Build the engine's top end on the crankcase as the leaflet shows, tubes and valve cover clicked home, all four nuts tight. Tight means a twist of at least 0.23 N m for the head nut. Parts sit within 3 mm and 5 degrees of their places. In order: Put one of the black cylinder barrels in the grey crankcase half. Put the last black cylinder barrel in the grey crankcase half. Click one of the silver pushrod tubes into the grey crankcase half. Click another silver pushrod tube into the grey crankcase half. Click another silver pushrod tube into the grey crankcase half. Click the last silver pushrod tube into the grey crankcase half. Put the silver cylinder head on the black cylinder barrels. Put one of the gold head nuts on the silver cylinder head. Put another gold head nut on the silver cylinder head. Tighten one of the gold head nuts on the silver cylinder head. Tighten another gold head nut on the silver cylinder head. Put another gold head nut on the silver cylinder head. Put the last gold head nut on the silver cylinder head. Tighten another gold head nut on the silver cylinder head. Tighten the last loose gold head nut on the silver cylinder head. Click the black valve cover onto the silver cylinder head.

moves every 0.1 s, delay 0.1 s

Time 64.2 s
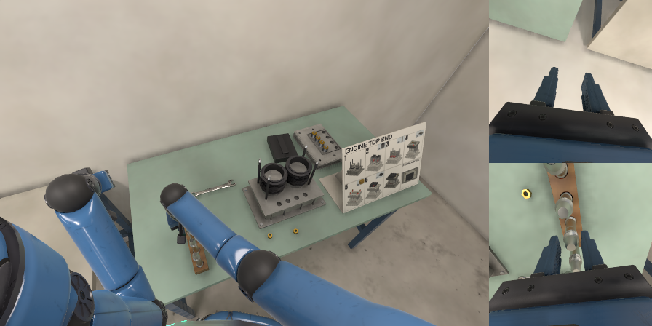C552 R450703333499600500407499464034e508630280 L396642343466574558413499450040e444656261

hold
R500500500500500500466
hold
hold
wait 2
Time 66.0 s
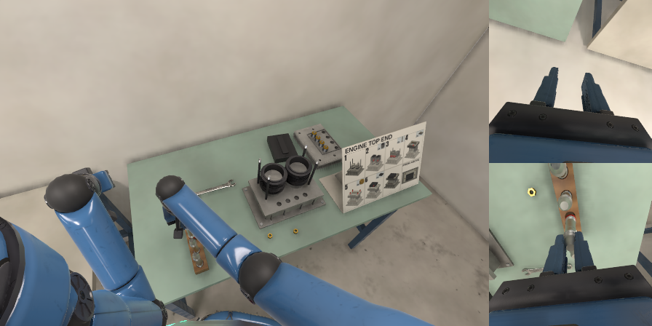C552 R450692333499600500407499464017e509631279 L396642343466574558413499450040e444656261

hold
R512498504
R525495509
R537493513
R545492516 L501499500
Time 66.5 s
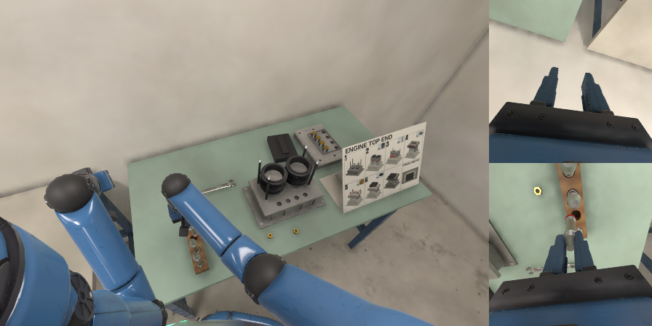C552 R457691336499600500407499464017e515635279 L396643343466574558413500450040e444656261

R549492517
R549492518
R548491518500500499500
R547491517
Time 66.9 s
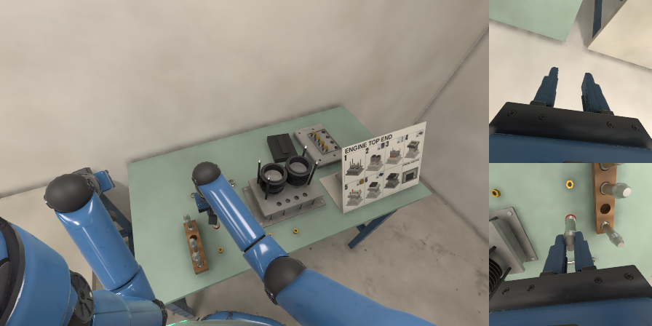C552 R478688343498600500407499464017e525640279 L396642343466574558413499450040e444656261

R548492517
R548492517
R548491517500500499500
R549492517
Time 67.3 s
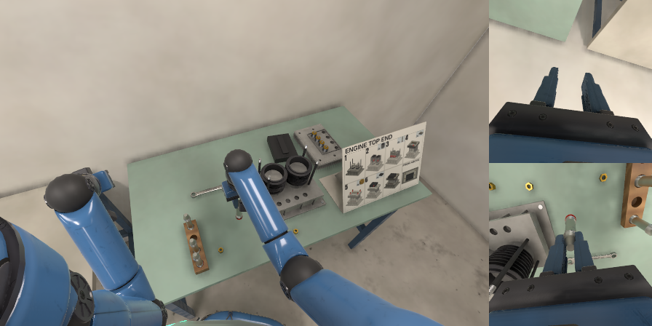C552 R500684351499600500407499464017e535642281 L396642343466574558413500450040e444656261

R548492518
R547492518
R548492518
R548492517
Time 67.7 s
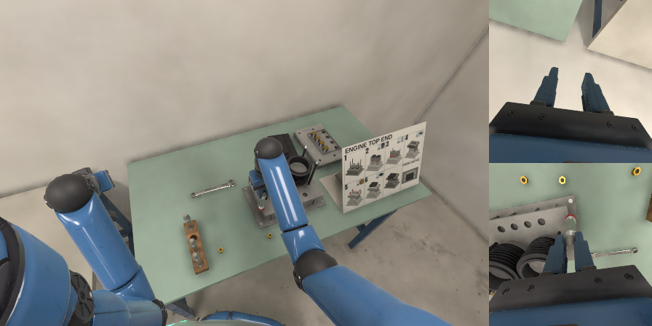C552 R521680359499600500407499464017e542641285 L396642343466574558413500450040e444656261

R549491517
R549491518
R548492518
R548492517
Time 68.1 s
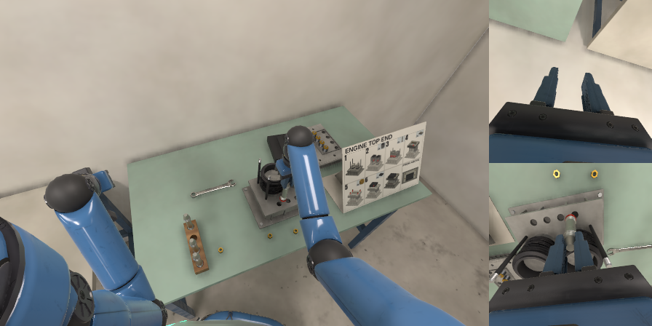C552 R543677367499600500407499464017e551637291 L396642343466574558413500450040e444656261

R546493516
R540495515
R525503510
R510513504
